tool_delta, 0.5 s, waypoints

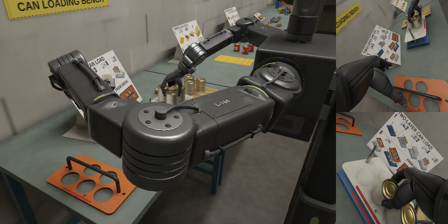R 16 449 976, 0 100 -2, -99 1 17, 47, tips 12 10 105, 20 70 105, 5 69 105, -9 35 47, -18 35 42. L -213 346 586, 0 100 0, 21 0 -98, 81, tips 13 10 103, 18 -89 104, 3 -90 105, -11 -90 102, -24 -88 86. Base. Camera 587, 0 49 87, 100 1 0

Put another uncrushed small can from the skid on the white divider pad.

R500500500500500500519t500491500i500507500m500509500r500498503l500498504 L500500500500500500500 B500500500
